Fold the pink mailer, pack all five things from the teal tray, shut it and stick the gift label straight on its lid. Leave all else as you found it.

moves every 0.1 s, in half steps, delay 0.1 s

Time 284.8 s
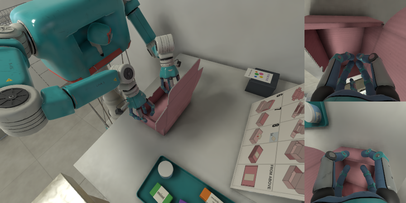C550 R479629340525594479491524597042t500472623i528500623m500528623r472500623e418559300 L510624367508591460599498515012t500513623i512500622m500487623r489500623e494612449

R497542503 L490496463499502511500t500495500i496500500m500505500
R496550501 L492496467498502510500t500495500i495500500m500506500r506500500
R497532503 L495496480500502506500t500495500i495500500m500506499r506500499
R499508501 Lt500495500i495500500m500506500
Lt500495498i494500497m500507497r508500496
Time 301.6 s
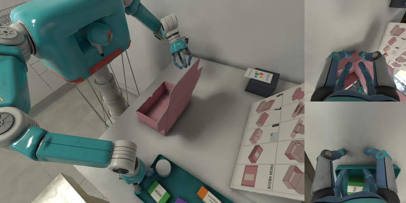C550 R472646284501600500599499515058t500465623i535500623m500536623r464500623e404570295 L531616408533581451594474520026t500520623i520500623m500480623r480500623e504610496

Rm500498500
R497500503501500501500
R493500504
R487500509r503500500
R481500515
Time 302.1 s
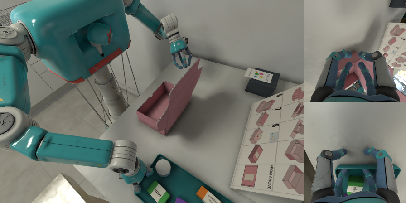C550 R471646284500600500599500516058t500465623i535500623m500536623r464500623e404570295 L531616408533581451594474520026t500520623i520500623m500480623r480500623e504610496

R475500517
R472498520m500497500
R468498521
R468498521
R466498523
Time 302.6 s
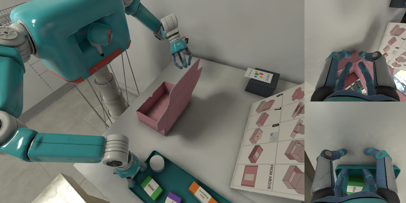C550 R464646289500600500599500516058t500465623i535500623m500536623r465500623e396569292 L531616407533581451594474520026t500520623i520500623m500480623r480500623e504610496

R466498525
R463498525
R461498525m500496499
R459498526
R461498528e471488492
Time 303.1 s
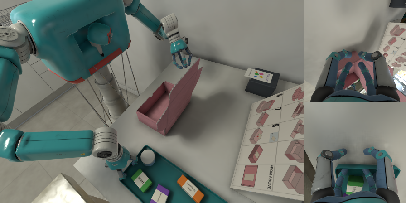C550 R455646296500600500599500516058t500465623i535500623m500536623r466500623e387568290 L531616407533581451594474520026t500520623i520500623m500480623r480500623e504610495

R459498529
R459498532
R459498532r501500499
R459498532
R458498531
